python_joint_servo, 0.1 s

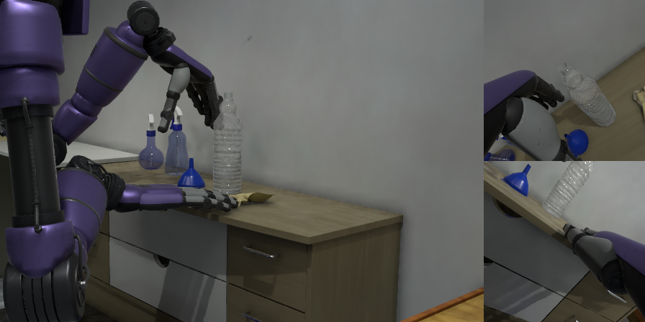R joints 1 15 -52 123 -50 -78 62, 567 -108 655, 43 -8 -90, 89 -15 44, 52, tips 97 182 130, 48 250 169, 10 268 178, -31 254 170, -70 215 149. L joints 47 -1 -30 111 2 -116 30, 759 84 952, 0 0 -100, -100 0 0, 168, tips 26 18 216, 37 -182 218, 7 -183 219, -22 -184 213, -49 -181 180. Torso joints 405. Camera -409 -1448 1123, 66 74 -14, 75 -66 2
right.servo_j([0.017, 0.266, -0.915, 2.139, -0.865, -1.360, 1.085])
right.gripper.move(0.052)
right.move_thumb(0.097, 0.182, 0.130)
right.move_index(0.048, 0.250, 0.169)
right.move_middle(0.010, 0.268, 0.178)
right.move_ring(-0.031, 0.254, 0.170)
right.move_little(-0.070, 0.215, 0.149)
left.servo_j([0.819, -0.019, -0.516, 1.938, 0.032, -2.027, 0.531])
left.gripper.move(0.168)
left.move_thumb(0.026, 0.018, 0.216)
left.move_index(0.037, -0.182, 0.218)
left.move_middle(0.007, -0.183, 0.219)
left.move_ring(-0.022, -0.184, 0.213)
left.move_little(-0.049, -0.181, 0.180)
torso.move(0.405)

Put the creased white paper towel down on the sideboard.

right.servo_j([0.012, 0.285, -0.894, 2.153, -0.830, -1.355, 1.079])
right.gripper.move(0.050)
right.move_index(0.048, 0.249, 0.170)
right.move_middle(0.009, 0.266, 0.180)
right.move_little(-0.069, 0.215, 0.149)
left.servo_j([0.820, -0.019, -0.516, 1.938, 0.032, -2.027, 0.531])
